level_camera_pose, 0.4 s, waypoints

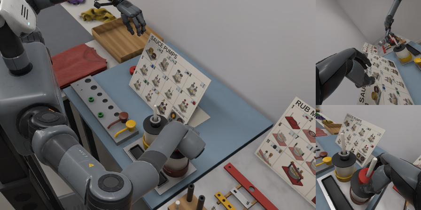R 71 928 662, -33 93 18, 49 0 87, 48, tips 18 14 124, 26 78 125, 6 78 124, -14 43 57. L -98 764 1136, 28 93 -24, -71 37 60, 34, tips 16 -21 124, 26 -72 125, 6 -72 125, -13 -40 66. Base. Camera 1967, 0 74 68, 100 0 0
R518732415467593518549500587048t500500500i500500500m500500500r500500500 L476691534528593476429537560034t500500500i500500500m500500500r500500500 B500500500

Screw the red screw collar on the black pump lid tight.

R518732415471593523564501577033t502516498i499491499m500492499 L476691534528593476429537560035t500501500i500499500
